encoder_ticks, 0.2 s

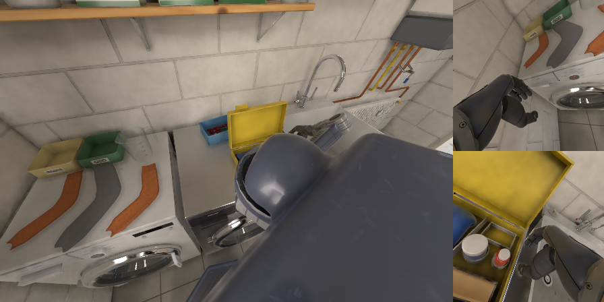R joints 92 49 18 60 26 -96 -58, 110 -735 59, 13 8 -99, 77 -63 5, 45, tips 15 17 124, 24 77 125, 6 77 126, -10 40 66, -21 39 60. L joints 21 21 5 117 23 -101 -25, 454 289 114, 9 -2 -100, -98 18 -9, 36, tips 15 -21 124, 21 -72 125, 4 -72 125, -12 -73 122, -28 -75 109. Torso joints 591. Base. Head -56 47. Camera 77 -68 603, 39 -56 -73, -82 -57 0
3096,2604,2251,2733,2343,957,1388,45,15,17,124,24,77,125,6,77,126,-10,40,66,-21,39,60,2292,2282,2106,3383,2306,897,1760,36,15,-21,124,21,-72,125,4,-72,125,-12,-73,122,-28,-75,109,591,0,0,2048,1416,2580

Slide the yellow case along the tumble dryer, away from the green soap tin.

3096,2608,2250,2724,2342,963,1385,45,15,17,124,24,77,125,6,77,126,-10,41,66,-21,39,60,2292,2282,2106,3384,2306,897,1760,36,15,-21,124,21,-72,125,4,-72,125,-12,-72,122,-28,-74,110,591,0,0,2048,1417,2580
